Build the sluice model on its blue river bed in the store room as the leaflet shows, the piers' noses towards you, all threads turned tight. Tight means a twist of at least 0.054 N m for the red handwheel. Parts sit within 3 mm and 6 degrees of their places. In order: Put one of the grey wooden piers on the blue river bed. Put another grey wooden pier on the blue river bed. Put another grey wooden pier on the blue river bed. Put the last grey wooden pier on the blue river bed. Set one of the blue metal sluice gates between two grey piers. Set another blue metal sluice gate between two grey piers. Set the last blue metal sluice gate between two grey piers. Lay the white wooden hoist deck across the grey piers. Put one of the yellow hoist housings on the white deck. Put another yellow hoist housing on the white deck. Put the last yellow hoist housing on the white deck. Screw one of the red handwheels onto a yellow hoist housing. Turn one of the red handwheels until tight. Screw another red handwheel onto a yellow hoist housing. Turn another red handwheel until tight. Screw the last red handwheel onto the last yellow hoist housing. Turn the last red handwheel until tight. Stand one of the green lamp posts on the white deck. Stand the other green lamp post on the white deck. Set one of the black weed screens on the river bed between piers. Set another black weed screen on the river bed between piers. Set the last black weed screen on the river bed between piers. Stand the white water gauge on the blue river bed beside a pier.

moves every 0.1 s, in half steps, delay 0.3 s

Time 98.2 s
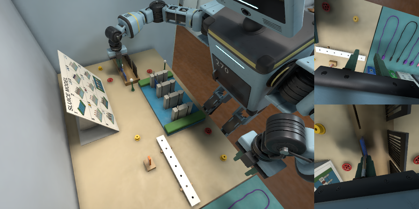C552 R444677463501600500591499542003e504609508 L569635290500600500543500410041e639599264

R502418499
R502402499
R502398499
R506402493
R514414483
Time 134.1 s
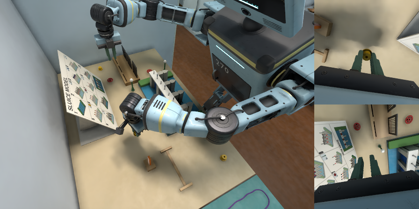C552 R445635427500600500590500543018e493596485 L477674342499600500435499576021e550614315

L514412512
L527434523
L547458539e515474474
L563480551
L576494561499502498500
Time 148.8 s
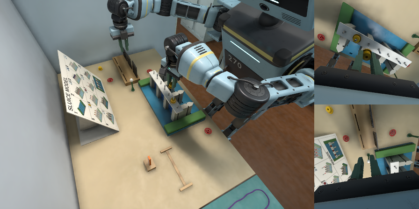C552 R459635446500600500590500543018e512597498 L517643391500600501435500576020e566595330

L496516502
hold
hold
hold
L503504501
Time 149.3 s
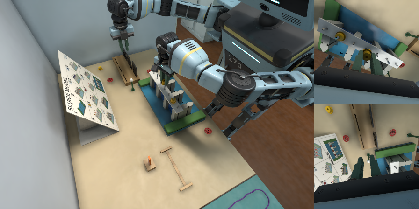C552 R459635446500600500590500543018e512597498 L511647398499600501435499576020e563597340

L505510502
L505514502
L503512501
L502506499
L500502500
hold
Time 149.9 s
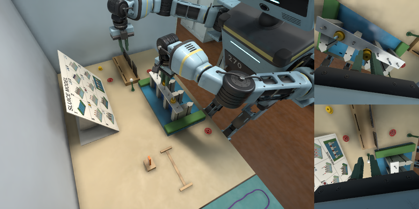C552 R459635446500600500590500543018e512597498 L512649398499600501435499576020e563598340

hold
L500504500
L500506500
L500508500
L500508500
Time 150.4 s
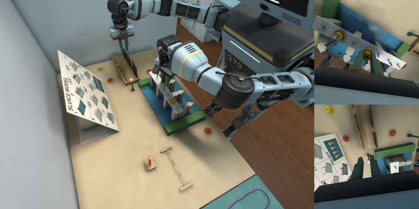C552 R459635446500600500590500543018e512597498 L512650398499600501435499576020e563599340

hold
hold
L499502498
L500496500
L500490500
L500486500
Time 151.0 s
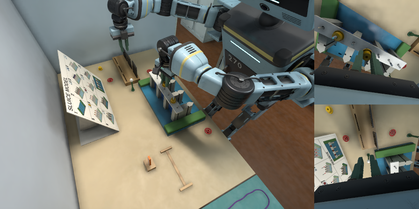C552 R459635446500600500590500543018e512597498 L512651398499600501435499576020e563599340

L500490500
L500496500
hold
hold
L500504500
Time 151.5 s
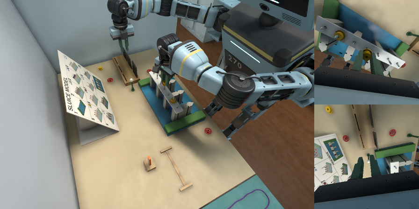C552 R459635446500600500590500543018e512597498 L512649398499600501435499576020e563598340

L500510500
hold
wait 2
L499500503
hold
hold
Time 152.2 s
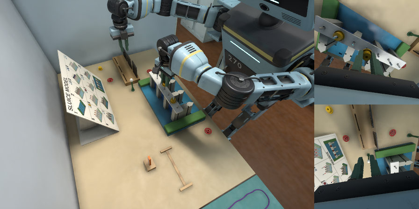C552 R459635446500600500590500543018e512597498 L512650398499600501435499576020e563599340

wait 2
L500504500
L500508500e500498500
L500508500e500498500
L500506500502500499500
L500506500
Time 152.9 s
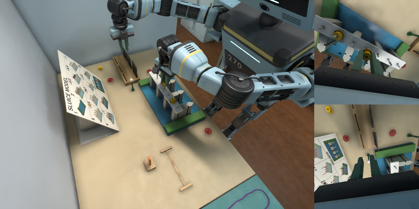C552 R459635446500600500590500543018e512597498 L512650399499600501435499576020e563599340

hold
hold
L500508500
L500518500
L500526500
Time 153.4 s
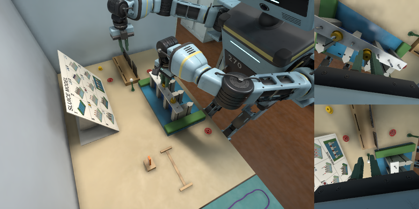C552 R459635446500600500590500543018e512597498 L512652399500600501435499576020e563600340

L499528498
L500524500
L500516500
L500508500
L500502500
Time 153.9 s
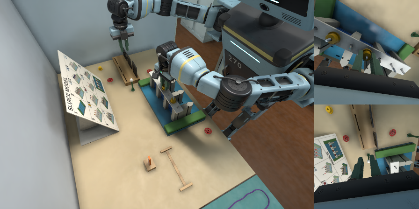C552 R459635446500600500590500543018e512597498 L512658398500600501435499576020e563603340

hold
hold
L500502500500500500516
hold
hold
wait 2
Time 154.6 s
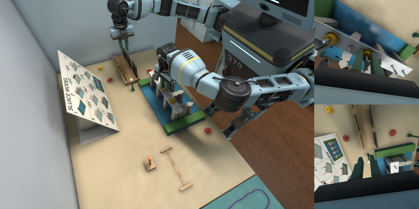C552 R459635446500600500590500543018e512597498 L512659399500600501435499576026e563604340

hold
L500484500
L500468500
L504448494
L513434486e504460483
L528440468e512460458
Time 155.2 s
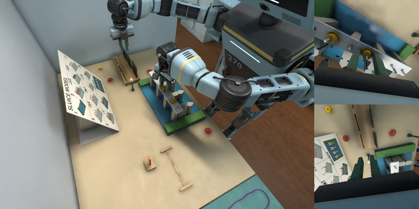C552 R459635446500600500590500543018e512597498 L512657399499600501435499576036e563603340

L541458450499500498500
L551474432
L560488422
L567494417
L567494417e553496410
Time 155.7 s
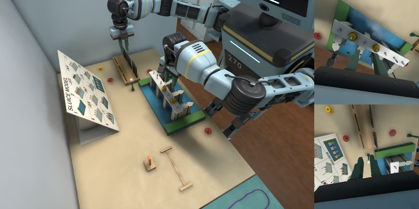C552 R459635446500600500590500543018e512597498 L519643390499600501435499576036e566595331

L567494417
L567494417
L567494417
L567494417
L567494417e582496432
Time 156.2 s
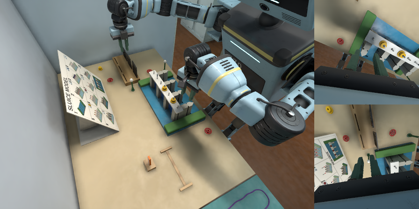C552 R459635446500600500590500543018e512597498 L537641367499600501435499576036e579594305

L567492417
L565492418
L566494420
L565494418
L565494418
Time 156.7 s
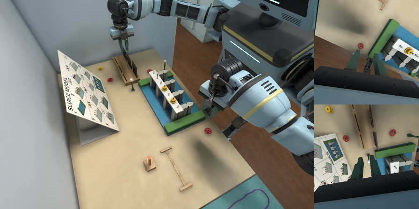C552 R459635446500600500590500543018e512597498 L555638344499600501435499576036e601595285

L566494420e606498474
L566492420e608498482
L563492423
L557496430
L541496448
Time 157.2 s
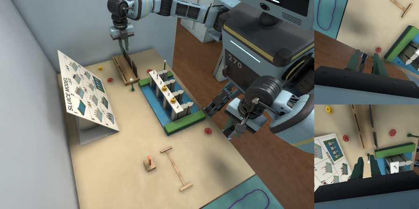C552 R459635446500600500590500543018e512596498 L573636321499600501435499576036e629597274

L525496467
L511498484
hold
hold
hold
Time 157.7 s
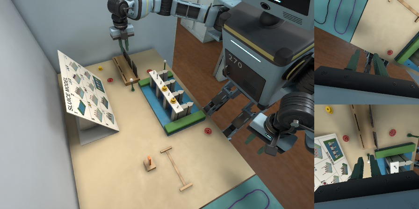C552 R459635446500600500590500543018e513596498 L584635306500600501435499576036e651598272

B504499500
B514494500
B527488500
B540483500
B548479499
B551478499
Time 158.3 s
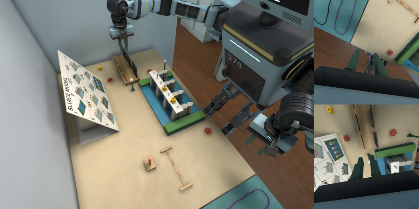C552 R457634446499600500590501543018e510596498 L583635305499600500435499576036e649598272

B549479500
B541483500
B530487500
B516493500
hold
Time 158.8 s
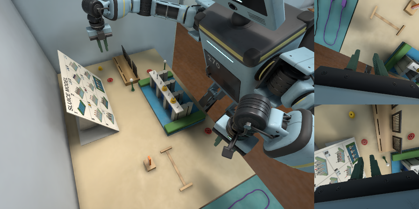C552 R428636445500600500590500543018e483596497 L554635304500600500435500576036e622598271

hold
hold
hold
hold
hold
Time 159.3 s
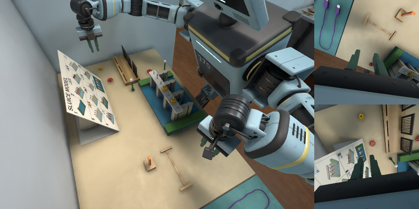C552 R420635444500600500590500543018e473596497 L545635304500600500435500576036e612598271

hold
hold
hold
hold
R496504511
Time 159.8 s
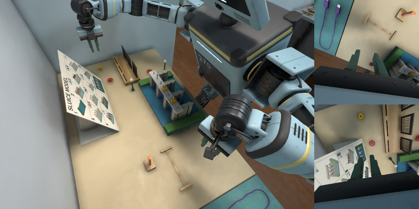C552 R420635444500600500590500543018e474596497 L545635304500600500435500576036e613598271

R488508523500500500505
R479520542
R472536556500500500506
R467552560
R468564557499500498507
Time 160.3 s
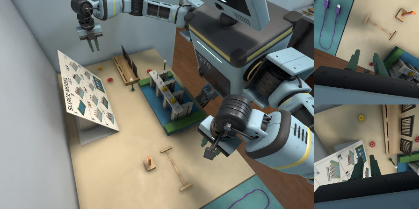C552 R418636447500600500590500543019e474597498 L545635304500600500435500576036e612598271

R474576550
R479584542500500500509
R481588537
R481588532501500502507
R484582529
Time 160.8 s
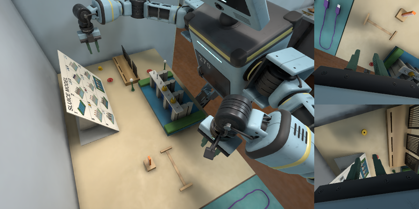C552 R411651462501600499590499543032e476602502 L545635304500600500435500576036e613598271

R487574525500500500500
R491554519
R494530511
R496512506
R498504501500500500505
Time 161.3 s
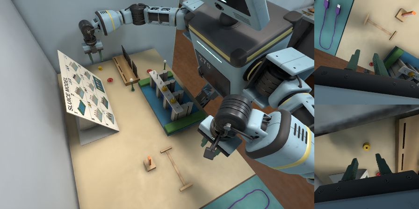C552 R406674471501600500590499543048e476611501 L545635304500600500435500576036e612598271

hold
R502500499500500500497
hold
R500500500
hold
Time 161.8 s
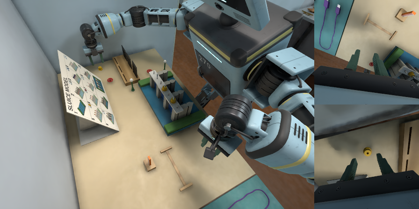C552 R405679473501600500590499543053e476613500 L545635304500600500435500576036e612598271

hold
hold
R501512502
R501524502
R502538504
R502544504503498501500
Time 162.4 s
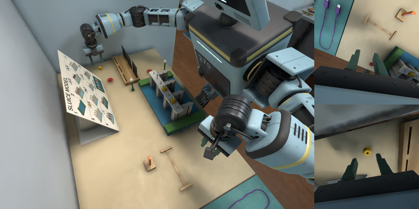C552 R405679472501600499590499543050e476613500 L545635304500600500435500576036e612598271

R501540502
R500526500500500500500
R500514500
hold
hold
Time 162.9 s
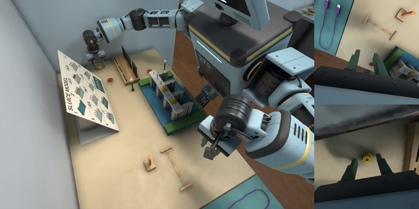C552 R406689473501600501590499544050e476617499 L545635304500600500435500576036e612598271

R500498500500500500460
R500500500500500500460
R500500500500500500460
hold
hold
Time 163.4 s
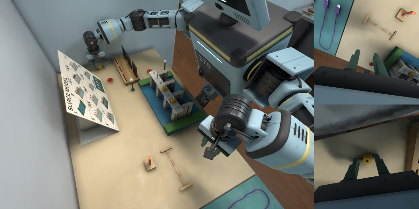C552 R406690473501600500590499544034e476618498 L545635304500600500435500576036e612598271

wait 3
R500484500
R500466500
R500438500
R501414502
R501398502
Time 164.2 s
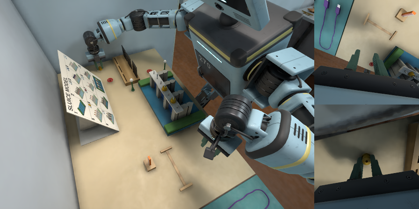C552 R406689473501600500590499544021e476617499 L545635304500600500435500576036e612598271

R502394499e499454509
R502394499e500452504
R503396497
R512412488500506500500
R522434475500510500500
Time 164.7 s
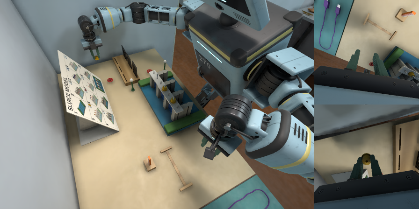C552 R406665473501600500590499544021e476608503 L545635304500600500435500576036e612598271

R538458457500518500500
R554480442499526498500
R564492431499530498500
R570500424500532500500
R576502424500534500500
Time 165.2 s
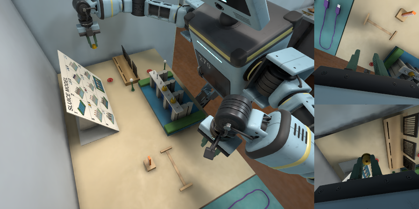C552 R411644467500600500593500536021e477600505 L545635304500600500435500576036e612598271

R580502429499536498500e501498502
R585502433499536498500
R588502436499536498500
R590502440499536498500
R592504445499536498500
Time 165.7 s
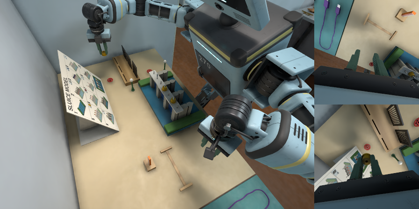C552 R430643448500600501600500506021e478600506 L545635304500600500435500576036e612598271

R596502450499536498500
R598502454497536499500
R600502459499536498500e492492482
R602504465499536498500
R604502468499536498500
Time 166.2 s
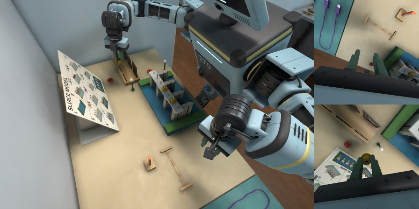C552 R456643432500600501596500471021e477601504 L545635304500600500435500576036e612599271

R605502475499536498500
R603502477500534500500
R599502482499532498500
R581506485499526498500e488490462
R559510490499520498500
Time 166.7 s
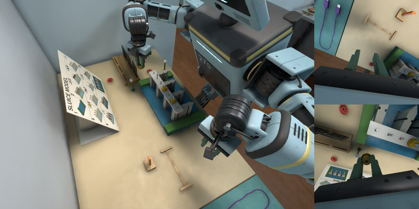C552 R484644423500600500581500441021e474599498 L545635304500600500435500576036e612598271

R533518495499512498500
R514524496
R504516498
R500506500500500500500
hold
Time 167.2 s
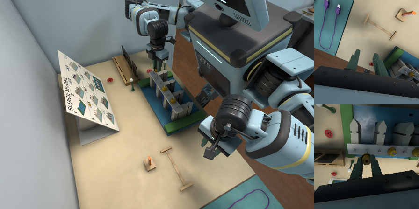C552 R503646419501600500566499425021e471598489 L545635304500600500435500576036e612599271

hold
R500504500
R500510500503502501500
R500512500
R499510498
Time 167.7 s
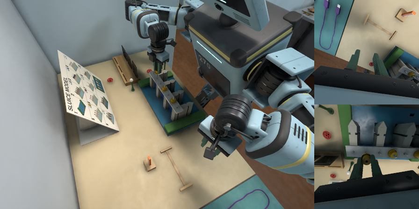C552 R504648419501600500566499425021e471600488 L545635304500600500435500576036e612599271

R500506500
hold
hold
hold
R500504500
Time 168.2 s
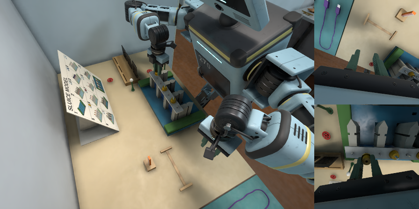C552 R504651419500600501565500424021e471601488 L545635304500600500435500576036e612599271

R500508500
R500510500
R500508500
R500504500
hold
hold
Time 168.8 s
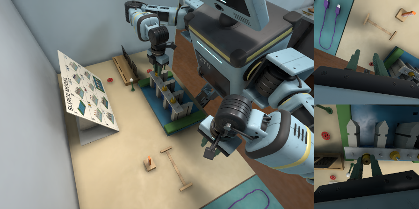C552 R504652419501600501565500424021e471602488 L545635304500600500435500576036e612599271

R500508500
R500518500
R498526501
R498530501
R499524498
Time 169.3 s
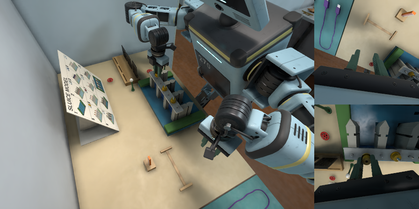C552 R504654419501600501565500424021e471603488 L545635304500600500435500576036e612599271

R500516500
R500508500
hold
hold
R500502500
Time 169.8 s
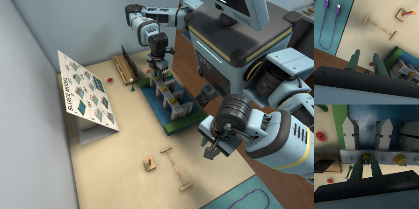C552 R504659419500600501565500424021e471607488 L545635304500600500435500576036e612599271

R500500500500500500515
hold
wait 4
R500484500
R500464500
R496442502500496500500e501460502
